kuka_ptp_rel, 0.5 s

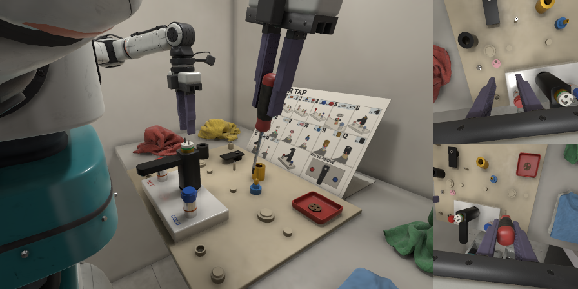R joints 115 42 -90 109 -63 88 -111, 395 -111 303, 0 21 -98, 0 -98 -21, 29. L joints 89 55 -81 119 93 -97 64, 391 223 176, 0 -1 -100, 0 -100 1, 44. Torso joints 354. Base. Camera 117 -397 382, 49 79 -36, 85 -53 -2

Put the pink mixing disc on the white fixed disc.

R: PTP_REL {A1 0.20, A2 -0.08, A3 0.13, A4 -0.22, A5 0.23, A6 0.25, A7 -0.03}
R: GRIP(0.3)
L: PTP_REL {A1 -5.58, A2 3.31, A3 -6.29, A4 -2.42, A5 -7.77, A6 8.53, A7 -5.82}
SET_torso({t1 -2.3})
